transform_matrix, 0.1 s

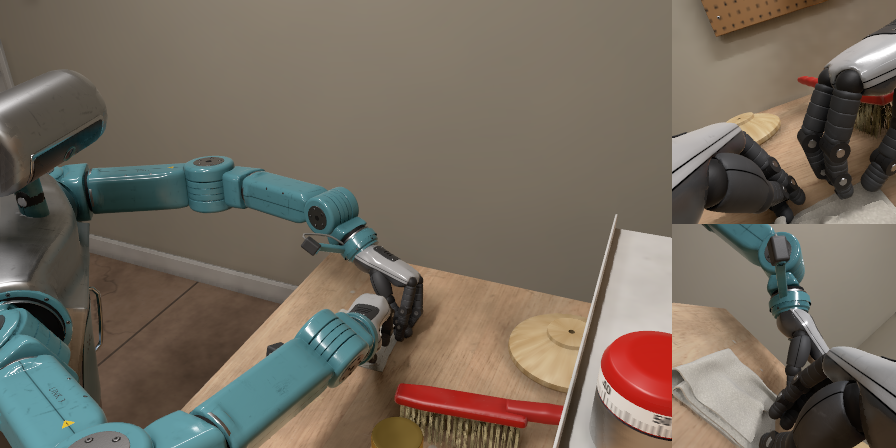R 586 -242 31, 27 30 -91, 61 68 41, 14, tips 15 31 125, 21 60 125, 4 60 125. L 640 -210 17, -11 -47 -88, -77 59 -22, 0, tips 13 -59 120, 22 -48 125, 5 -40 121. Camera 330 -939 642, 25 84 -48, 95 -31 -5
right matrix: -0.742 0.613 0.272 0.586 0.671 0.678 0.302 -0.242 0.001 0.406 -0.914 0.031; gripper: 0.014; thumb: 0.015 0.031 0.125; index: 0.021 0.060 0.125; middle: 0.004 0.060 0.125
left matrix: -0.626 -0.773 -0.107 0.640 -0.655 0.595 -0.466 -0.210 0.423 -0.222 -0.878 0.017; gripper: 0.000; thumb: 0.013 -0.059 0.120; index: 0.022 -0.048 0.125; middle: 0.005 -0.040 0.121

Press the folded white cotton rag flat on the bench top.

right matrix: -0.742 0.612 0.272 0.581 0.670 0.678 0.302 -0.233 0.000 0.406 -0.914 0.032; gripper: 0.012; thumb: 0.015 0.033 0.124
left matrix: -0.625 -0.773 -0.108 0.640 -0.656 0.595 -0.465 -0.210 0.424 -0.219 -0.879 0.015; thumb: 0.016 -0.057 0.121; index: 0.020 -0.039 0.121; middle: 0.005 -0.043 0.124
